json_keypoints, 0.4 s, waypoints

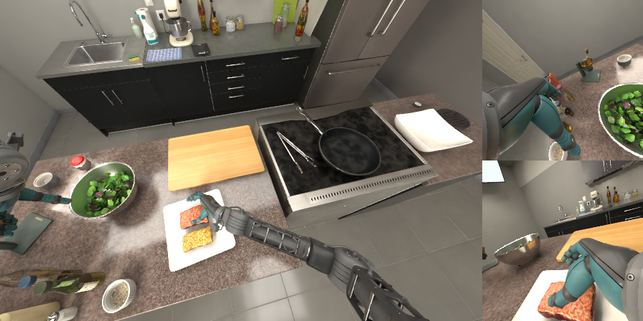R 411 194 85, -13 81 -57, 96 24 12, 77, tips 15 1 125, 21 94 126, 4 93 125, -12 94 122. L 353 502 351, 2 -1 -100, 43 -90 1, 96, tips 15 12 123, 21 -106 124, 4 -106 125, -13 -107 122. Base. Head -3 58. Camera 228 -3 764, 52 -2 -85, -4 -100 0
{"right": {"points": [427.1, 96.5, 153.8, 364.7, 182.0, 79.3, 458.2, 205.3, 91.0], "thumb": [15.4, 1.3, 124.5], "index": [21.1, 93.5, 125.6], "middle": [4.3, 93.3, 125.0], "ring": [-12.1, 94.2, 121.7]}, "left": {"points": [351.4, 502.8, 471.4, 378.2, 449.7, 352.2, 328.6, 554.6, 350.7], "thumb": [15.0, 12.0, 123.1], "index": [21.1, -105.6, 124.2], "middle": [4.0, -106.2, 125.3], "ring": [-12.6, -106.9, 121.5]}, "base": [0.0, 0.0, 0.000], "head": [-0.045, 1.019]}

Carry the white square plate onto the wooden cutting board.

{"right": {"points": [453.1, 78.2, 152.9, 393.9, 172.6, 91.8, 476.3, 179.6, 80.0], "thumb": [15.4, 7.6, 124.5], "index": [21.0, 86.7, 125.6], "middle": [4.3, 85.4, 125.5], "ring": [-12.1, 85.8, 121.7]}, "left": {"points": [351.4, 502.9, 471.4, 378.1, 449.8, 352.1, 328.6, 554.7, 350.8]}, "base": [0.1, 0.0, 0.000]}
